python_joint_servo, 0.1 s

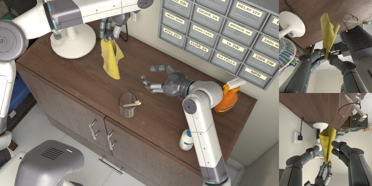R joints 62 23 -36 107 88 -66 -123, 627 55 1025, 8 92 -37, -100 5 -8, 30, tips 0 -24 146, 12 23 147, -12 23 147. L joints 144 16 -124 67 134 -115 97, 620 226 1136, -34 26 -90, -54 -84 -5, 0, tips 0 8 146, 12 -3 148, -12 -5 147. Torso joints 170. Camera 118 -215 1950, 41 25 -88, 53 -85 1
right.servo_j([1.079, 0.406, -0.636, 1.864, 1.535, -1.158, -2.140])
right.gripper.move(0.030)
right.move_thumb(0.000, -0.024, 0.146)
right.move_index(0.012, 0.023, 0.147)
right.move_middle(-0.012, 0.023, 0.147)
left.servo_j([2.517, 0.286, -2.162, 1.175, 2.330, -2.011, 1.693])
left.gripper.move(0.000)
left.move_thumb(0.000, 0.008, 0.146)
left.move_index(0.012, -0.003, 0.148)
left.move_middle(-0.012, -0.005, 0.147)
torso.move(0.170)

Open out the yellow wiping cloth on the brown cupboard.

left.move_thumb(0.000, -0.002, 0.142)
left.move_index(0.012, 0.005, 0.145)
left.move_middle(-0.012, 0.001, 0.144)
